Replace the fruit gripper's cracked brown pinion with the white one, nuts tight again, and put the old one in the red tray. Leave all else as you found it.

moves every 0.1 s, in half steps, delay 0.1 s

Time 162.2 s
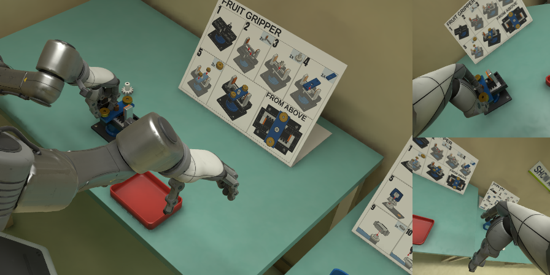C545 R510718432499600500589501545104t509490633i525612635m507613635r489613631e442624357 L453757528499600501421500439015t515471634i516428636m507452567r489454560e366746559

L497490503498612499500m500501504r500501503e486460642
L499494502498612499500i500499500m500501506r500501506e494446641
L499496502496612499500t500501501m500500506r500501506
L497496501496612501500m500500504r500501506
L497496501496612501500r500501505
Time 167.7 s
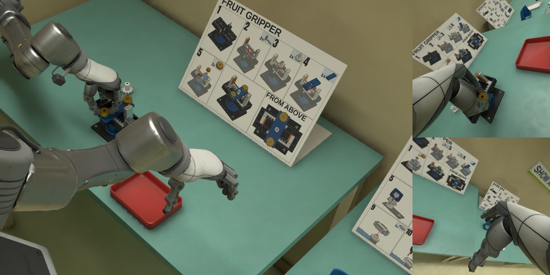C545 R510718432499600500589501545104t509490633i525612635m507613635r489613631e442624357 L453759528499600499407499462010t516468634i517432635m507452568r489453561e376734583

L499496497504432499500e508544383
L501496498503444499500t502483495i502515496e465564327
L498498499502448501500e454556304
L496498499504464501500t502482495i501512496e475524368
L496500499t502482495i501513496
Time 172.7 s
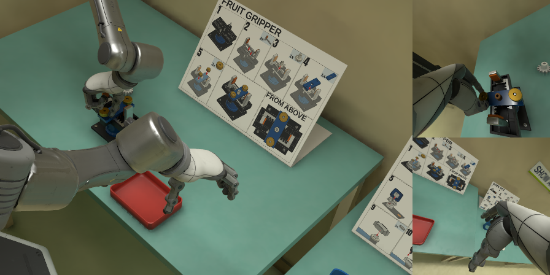C545 R510718432499600500589501545104t509490633i525612635m507613635r489613631e442624357 L453759530500600499599500486009t516467634i518431636m507453576r489456568e429674584

L497498503500396500500t501485496m500500497r500500497
L499498502500396500500t501485496i501517495m500500497r500499497
L499496504498394499500t501484496m500500497r500499497e446508575
L499496504498396499500t501485496m500500497r500499497
L499498504498400499500t501485496m500500497r500499497
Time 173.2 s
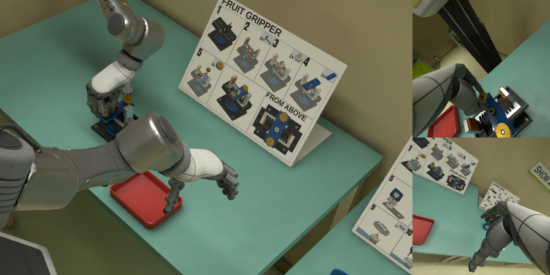C545 R510718433499600500589501545104t509490633i525612635m507613635r489613631e442624357 L452758530500600501568499573009t516467634i516431636m507453571r489455563e417676602

L497498503499404497500t501485495m500500497e437500566
L497500503499412497500t501485495m500499498r500499498
L499500504497422497500t501486495m500499498r500499499
L497500503497428497500t501486496m500499499
L497498503499430497500t501486496
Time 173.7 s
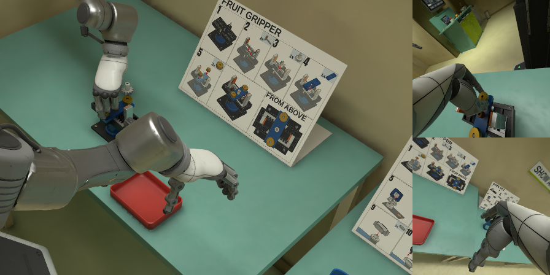C545 R510718432499600500589501545104t509490633i525612635m507613635r489613631e442624357 L452758530501600501498499600009t516467634i516431636m507452568r489454560e402676616

L497498501498428499500t501486496
L496500501499426497500t501486496i503518494
L496500501499420497500t501486496
L497498501499416497500t501486496
L497498501501412496500t501486496
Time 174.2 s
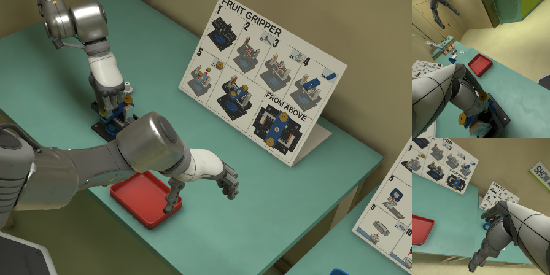C545 R510718433499600500589501545104t509490633i525612635m507613635r489613631e442624357 L452758529499600500433499574010t516467634i516431636m507452568r489454560e384697618

L497498501501408496500t501485496
L497498501501402498500t501485496
L498498499503398499500t501485496
L498500499503394499500t501485496
L498500499503396497500t501484496
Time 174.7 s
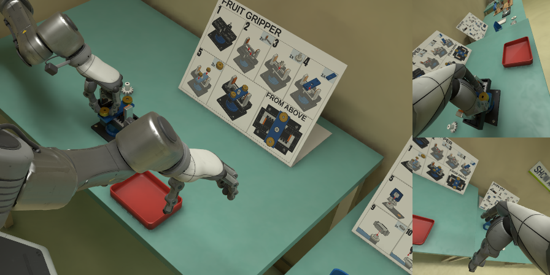C545 R510718432499600500589501545104t509490633i525612635m507613635r489613631e442624357 L453758529499600500400499493010t515468634i517432635m507452568r489454560e374726597

L496498499504404499500t501484495i503516495e519564384
L496498499504418499500t501483495
L498498499504450499500t501483495
Lt501484495
Lt501484495
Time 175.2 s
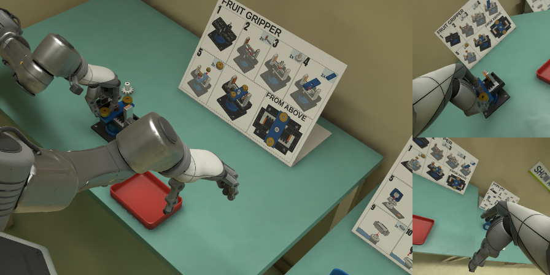C545 R510718432499600500589501545104t509490633i525612635m507613635r489613631e442624357 L453758529499600500420500440010t515468634i517432636m507452568r489454560e377737577

Lt501484495
L497498501500500500500t501484495
L498494499t501484495
L496488499t501484495
L496486499t501484495
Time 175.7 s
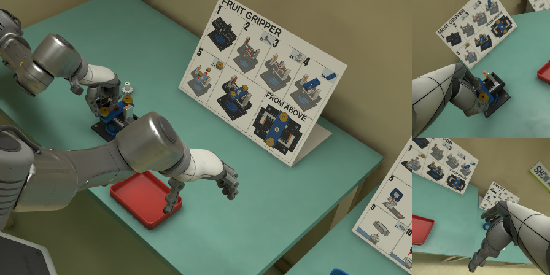C545 R510718432499600500589501545104t509490633i525612635m507613635r489613631e442624357 L453757528499600501420500440010t516468634i518432636m507452568r489454560e378737576

L497488501t501484496
L497488501t501484496
L497488501t501484496
L497490501t501484495
Lt501484495
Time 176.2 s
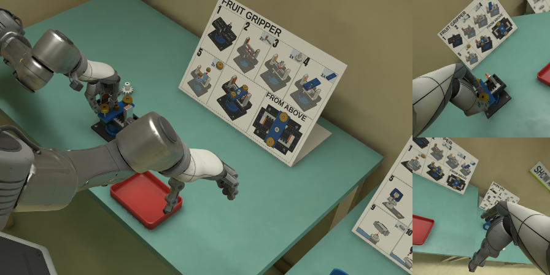C545 R510718432499600500589501545104t509490633i525612635m507613635r489613631e442624357 L453755529499600501420500440010t515468634i518432636m507452568r489454560e379736576

Lt501484495
Lt501484495
L497496501500502500500t501484495
L501486504500514500500t501484495
L505476510500528500500t502484495e509476543
L514474521500550500500t502484496e505460577
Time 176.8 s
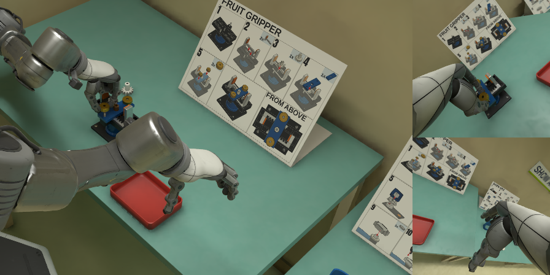C545 R510718432499600500589501545104t509490633i525612635m507613635r489613631e442624357 L454753529499600501416500446010t516468634i518432636m507452568r489454560e379734580

L522480528500570500500t502484496e495446601
L526490531498582499500t502484496e487432611
L527496532498586499500t502484495e486422609
L527500532496586499500e491414600
L527502532496588499500
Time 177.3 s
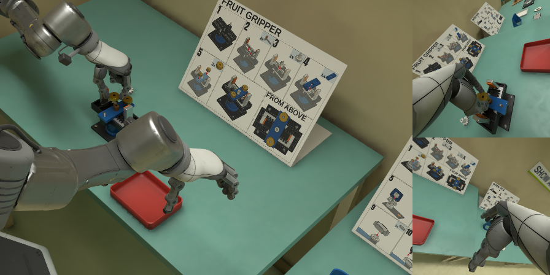C545 R510718433499600500589501545104t509490633i525612635m507613635r489613631e442624357 L460750536499600503401499511010t516468634i518432636m507452568r489454560e378716607

L526504531496588499500
L525504533496586501500
L527508534496586501500
L531510535496586501500e565394519
L533512536498586499500e573422494
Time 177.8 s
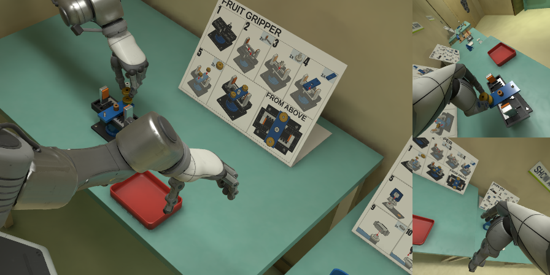C545 R510718433499600500589501545104t509490633i525612635m507613635r489613631e442624357 L467753545500600502439498580010t516468634i518432636m507452568r489454560e388688620

L533512536498586499500e576454472
L529520533497588501500e579488450
L528528530497588501500
L528544530499588502500
L526558529499584502500
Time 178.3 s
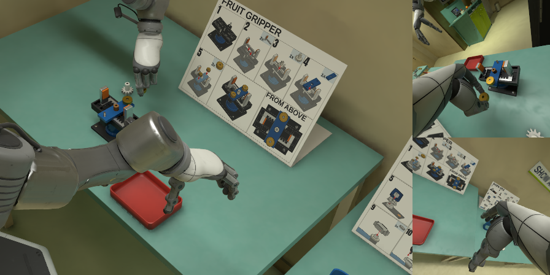C545 R510718433499600500589501545104t509490633i525612635m507613635r489613631e442624357 L475759555502600500514500599010t516468634i518432636m507452568r489454560e408685607

L519570521499564502500
L509572511502540501500
L501558504504520499500
L498540499503508499500
L496526499
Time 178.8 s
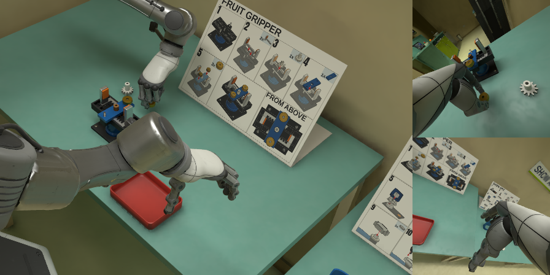C545 R510718432499600500589501545104t509490633i525612635m507613635r489613631e442624357 L480776559501600499554501584010t516468634i518432636m507452568r489454560e419692590

L496518499
L496510501502500501500
hold
hold
Lt502488497i501512497
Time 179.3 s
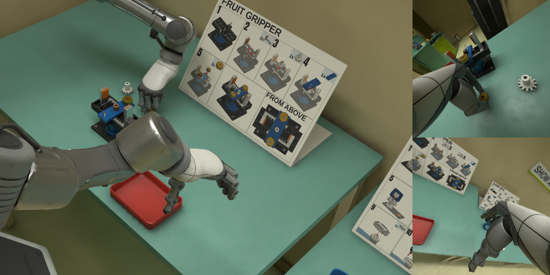C545 R510718432499600500589501545104t509490633i525612635m507613635r489613631e442624357 L480779558501600499554500584010t516468634i517432636m507452568r489454560e419693588

Lt501496499i500504499
Lt500501500i500499500
L498500499
Lt500501500i500499500
L498496499i500499500
L496478499t500503500i500497500e504484508
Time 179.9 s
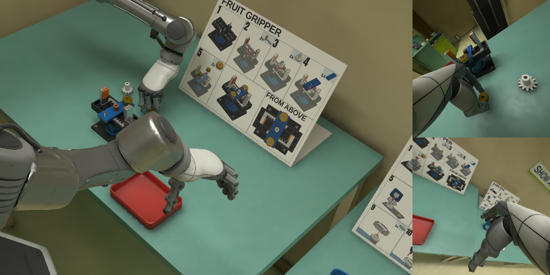C545 R510718433499600500589501545104t509490633i525612635m507613635r489613631e442624357 L480779558501600499554500584013t515470634i517430636m507452568r489454560e419693587

L496456501500504500500t499504500i500496500
L490430499500518500500t500503500m500500501r500500501
L485414493500536500500t500501500m500501506r500502505
L482418486500560500500t500499500i499499500m500502508r500503507
L478432478500580500500m500502508r500502507e536458474
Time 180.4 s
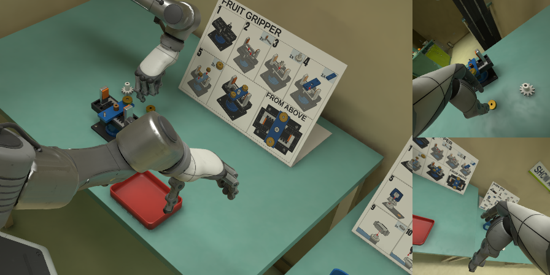C545 R510718433499600500589501545104t509490633i525612635m507613635r489613631e442624357 L478762557502600500574499567018t515473634i517426636m507453573r489456565e421684593

L474452475499590502500m500500506r500501506e537464464
L474464475499592502500e536470461
L474476477501590503500e536458461
L474484475501590503500m500500502e538438460
L474486477501592503500e533446464
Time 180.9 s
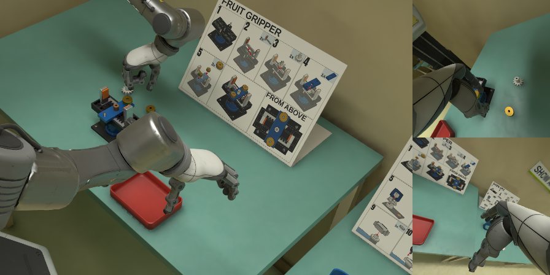C545 R510718433499600500589501545104t509490633i525612635m507613635r489613631e442624357 L473754550501600499600499491017t515473634i516426636m507453579r489457571e429671586

L475488479502592501500e524454472
L474492477500590500500r500500501e521452475
L476498477500582500500e515464480
L480516483502560501500
L488532492502536501500
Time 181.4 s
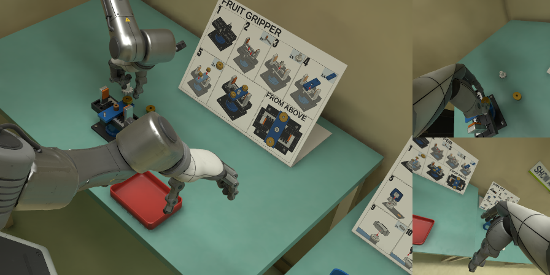C545 R510718432499600500589501545104t509490633i525612635m507613635r489613631e442624357 L468754544500600499566500425017t515473634i516426636m507454580r489457572e433662581

L492532498500516500500
L496522499
L496512499
hold
L496500501500500500500
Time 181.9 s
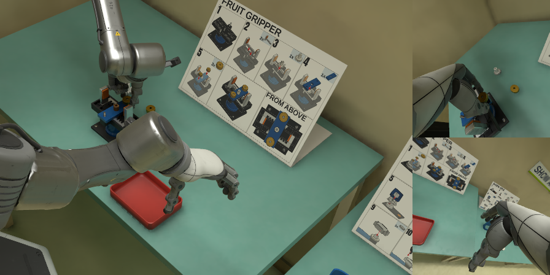C545 R510718433499600500589501545104t509490633i525612635m507613635r489613631e442624357 L467759543499600499560500420017t515473634i516426636m507454580r489457572e433666579

hold
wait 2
Lt501497500i500505500
L497496503500498500500t501495500i500506500
L497498503500496500500i500506500
L497498501t500496500i500507500
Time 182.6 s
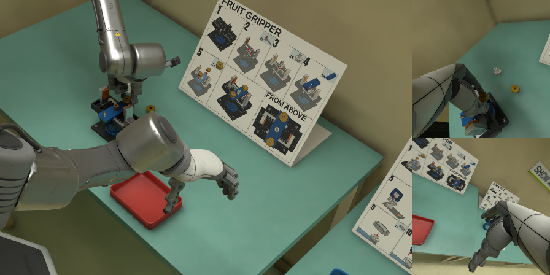C545 R510718432499600500589501545104t509490633i525612635m507613635r489613631e442624357 L467759544499600499561500421012t515470634i517430636m507454580r489457572e433666580

L498500499500498500500t500499499i500503499
L498500499500496500500t501491498i502511497m500500499r500500498
L496498499500480500500t501482495i503519493m500500496r500500497
L496498499500466500500t502477493i504523491
L497498501498458499500t502478492m500500496r500500497
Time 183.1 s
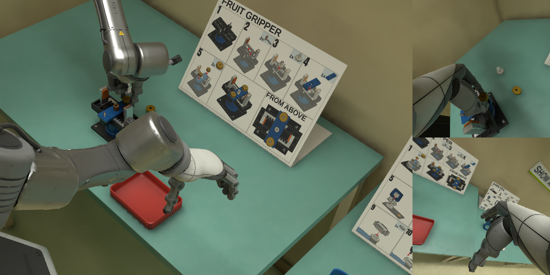C545 R510718433499600500589501545104t509490633i525612635m507613635r489613631e442624357 L467760544499600500572501430009t515468634i517433636m507453577r489457569e433667580

L497496501499458497500t502477492i504523491m500500497r500500497
L498496499501458498500t502477492m500500497r500500497
L498498499500454500500t502477493m500500497r500499497
L497498501500446500500t502477493m500500497r500499497e496508505
L497496501500438500500t502477493m500500497r500499497
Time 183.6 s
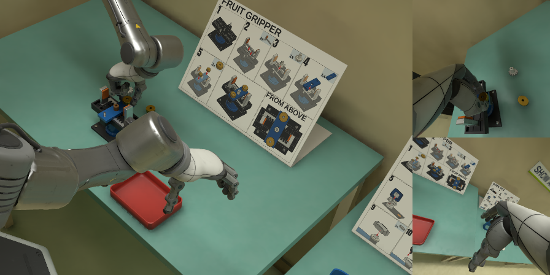C545 R510718433499600500589501545104t509490633i525612635m507613635r489613631e442624357 L466759544500600499594500467009t516468634i518433636m507453572r489456564e431670582

L499498502498424499500t502477492m500500497r500499497
L499498502498410499500t502477492m500499497e478512537
L497498501498400499500t502478492r500499498
L497498501498396499500t502478492m500499498r500499499e458508564
L497498501498394499500t503478492m500499499r500499499
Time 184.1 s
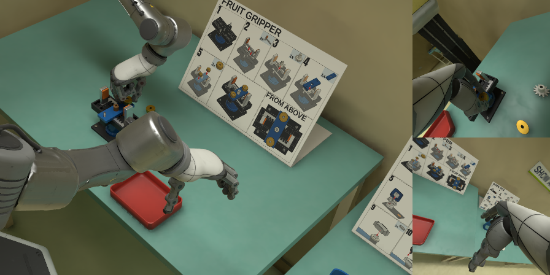C545 R510718433499600500589501545104t509490633i525612635m507613635r489613631e442624357 L465759544500600500588500548009t516468634i518432636m507452568r489454561e424672594

L499498502498392499500t503477492e444500575
L499498502499394497500t503477492
L499498504499400497500t503478493e442486568
L499498504499412497500t503478493
L499498504499424497500t503478493
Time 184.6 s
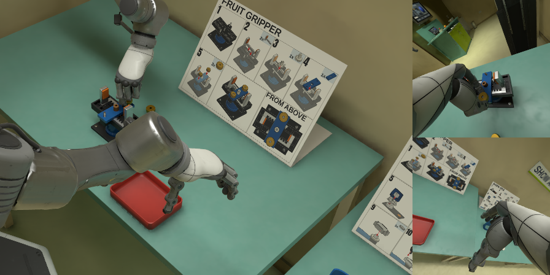C545 R510718432499600500589501545104t509490633i525612635m507613635r489613631e442624357 L465759543500600501515499599010t516467634i518432636m507451568r489454560e410669611

L497498503499434497500e471472533
L497498503499442497500
L499498504499448497500
L497498503499448497500
L495498503499448497500
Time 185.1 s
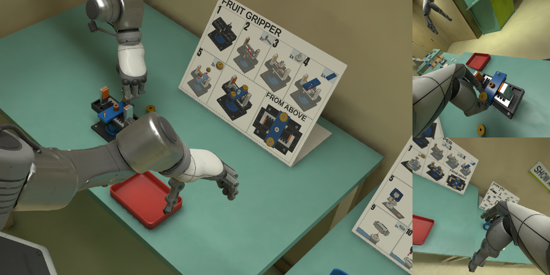C545 R510718432499600500589501545104t509490633i525612635m507613635r489613631e442624357 L465759543500600501461499592010t516467634i518432636m507451568r489454560e404662618

L496498501499446497500
L496498501501440496500
L495498503501436496500
L495498503501432496500
L496498501501426498500
